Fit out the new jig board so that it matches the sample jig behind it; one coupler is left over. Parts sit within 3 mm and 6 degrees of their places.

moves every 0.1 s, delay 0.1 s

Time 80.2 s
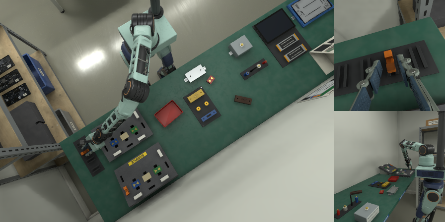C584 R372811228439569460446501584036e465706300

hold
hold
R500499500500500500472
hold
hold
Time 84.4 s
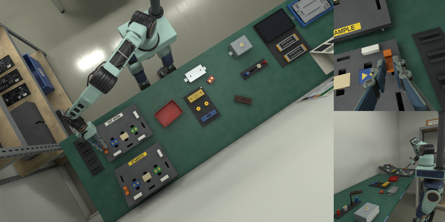C584 R399803234540568439416500446017e431701311

R500500500
R499502501
R498504502501500501500
R498505502
R499505501
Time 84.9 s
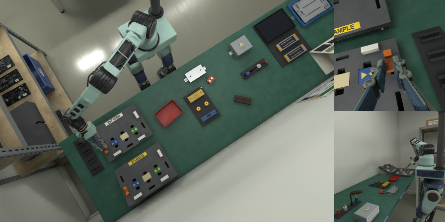C584 R398804234539569439416500446017e431701311

R499506500
R499506500
R500506500
R500508500
R501509500
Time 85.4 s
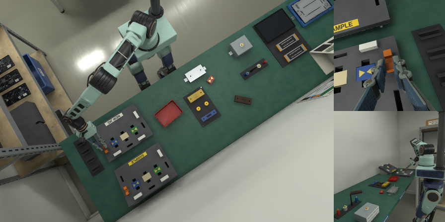C584 R398806235540569439416500445017e430703310

R500506500
hold
hold
R500502500500500500514
R500502500500500500511
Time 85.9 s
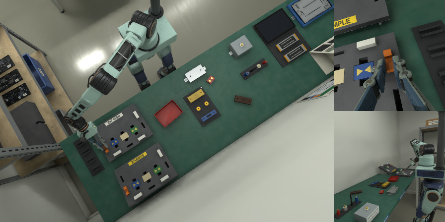C584 R398809235539569439416500446017e430705310

hold
hold
R500499500
R500494500
R500486500500500500540
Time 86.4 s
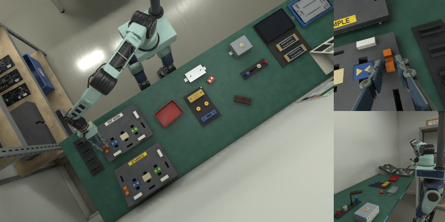C584 R398809235539569439416500446028e430705310

R501474502500500500540
R503465505500500500540
R507461514500500500533
R511462524
R515465532
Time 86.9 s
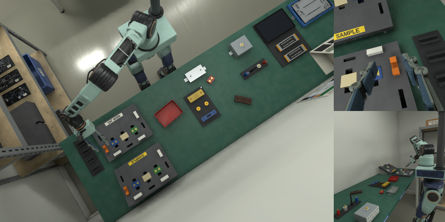C584 R399795238539569439416499446063e434693312

R517470535501499500500
R517474534
R515477531
R510483523
R507489515
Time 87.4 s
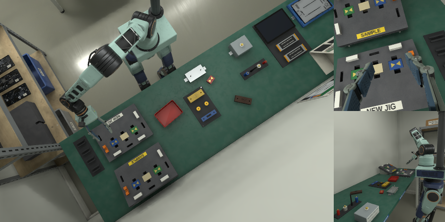C584 R408778255538569439416499446070e443672322

R504495507
hold
hold
hold
hold
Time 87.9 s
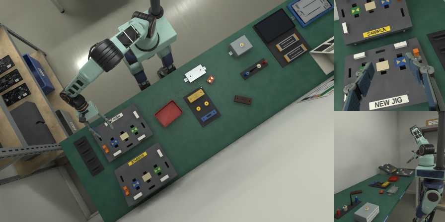C584 R410775259539570440416500446070e444668324

hold
hold
hold
hold
hold
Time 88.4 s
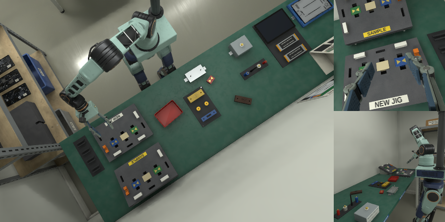C584 R410775259539570440416500445070e444668324

hold
hold
